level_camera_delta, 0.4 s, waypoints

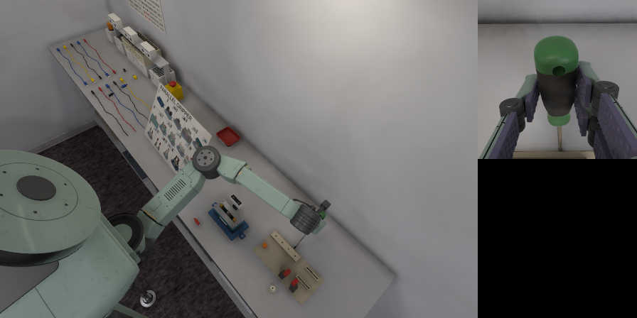R 320 961 422, 41 85 35, 64 0 -77, 32. Base. Camera 1094, 2 81 59, 100 -3 0

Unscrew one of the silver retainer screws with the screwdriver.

R465477469476500528468 B500500500
